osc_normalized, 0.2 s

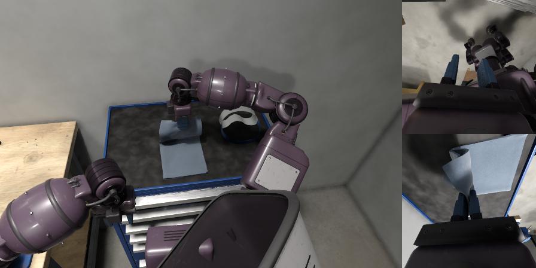R 608 -410 134, -1 2 -100, -73 68 2, 8. L 510 -29 138, 0 0 -100, -70 -72 -1, 40. Camera 155 132 805, 39 -57 -72, -81 -58 3

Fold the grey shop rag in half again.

[-0.122, 0.112, -0.063, 0.000, 0.000, 0.000, 0.85, 0.000, 0.000, 0.000, 0.000, 0.000, 0.000, 0.15]
